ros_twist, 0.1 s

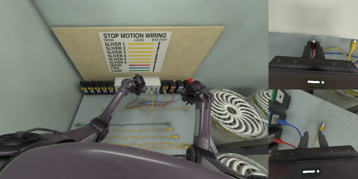R 543 -315 77, 15 -21 -96, -79 -61 1, 28. L 563 61 68, 26 6 -96, 19 -98 0, 13. Base. Head 10 52. Camera 130 12 680, 60 11 -79, 17 -98 0

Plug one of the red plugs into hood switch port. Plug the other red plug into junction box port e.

right_twist: {linear: {x: -0.031, y: -0.024, z: -0.049}, angular: {x: 0.00, y: 0.01, z: -0.64}}
right_gripper: {position: 0.028}
left_twist: {linear: {x: 0.000, y: 0.000, z: 0.000}, angular: {x: 0.00, y: 0.00, z: 0.00}}
left_gripper: {position: 0.000}
cmd_vel: {linear: {x: 0.000, y: 0.000}, angular: {z: 0.00}}
head: {pan: 0.00, tilt: 0.00}
